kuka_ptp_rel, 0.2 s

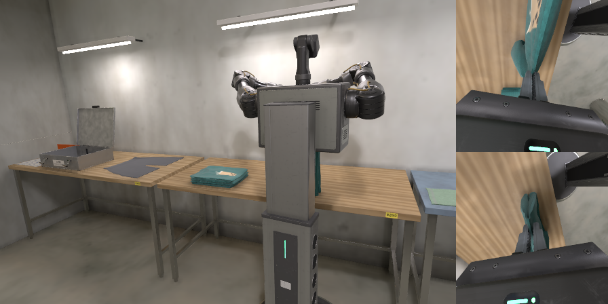R joints 110 -8 -106 99 -67 21 109, 412 55 304, -8 0 -100, -100 2 8, 8. L joints 117 39 -120 127 -69 14 -98, 417 274 304, -8 0 -100, -100 2 8, 4. Torso joints 856. Base. Camera -1199 -413 646, 82 53 -23, 54 -84 -6

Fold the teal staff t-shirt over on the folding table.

R: PTP_REL {A1 -1.52, A2 -1.17, A3 -4.07, A4 -2.77, A5 2.12, A6 -3.62, A7 -2.11}
R: GRIP(4.1)
L: PTP_REL {A1 -3.17, A2 -1.15, A3 -1.95, A4 -3.40, A5 2.30, A6 -5.55, A7 -2.25}
L: GRIP(0.2)
